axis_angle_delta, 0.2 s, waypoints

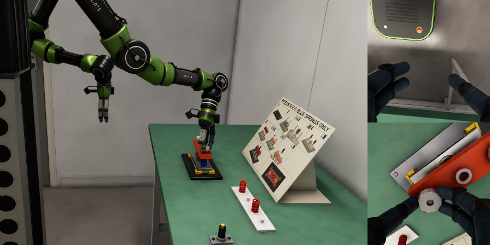R 573 -73 909, 4 5 -100, 50 87 6, 20, tips 0 -19 144, 12 18 146, -12 18 146. L 183 241 922, 0 -5 -100, 1 100 -5, 50, tips 0 34 145, 12 -33 147, -12 -33 147. Base. Camera 296 -1201 1366, 16 94 -30, 99 -14 7

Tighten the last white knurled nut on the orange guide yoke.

right position: 0.0 0.1 0.0; rotation: 0.01 0.02 -1.00 36.0; gripper: 0.5; thumb: 0.0 1.5 -0.5; index: 0.0 -1.1 -0.3; middle: 0.0 -0.9 -0.3
left position: 0.0 0.0 0.0; thumb: 0.0 0.0 0.0; index: 0.0 0.0 0.0; middle: 0.0 0.0 0.0
base: 0.0 0.0 0.0
